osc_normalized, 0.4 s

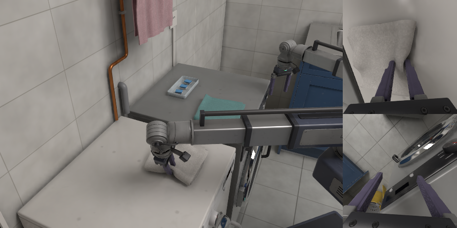R 655 4 864, 0 0 -100, 0 100 0, 80. L 303 718 882, 28 -27 -92, -66 65 -39, 23. Camera -420 965 1633, 78 -27 -56, -34 -94 -1

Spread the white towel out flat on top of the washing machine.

[0.000, 0.000, 0.000, 0.000, 0.000, 0.000, -1.00, -0.003, 0.000, 0.001, 0.000, 0.000, 0.000, -0.09]
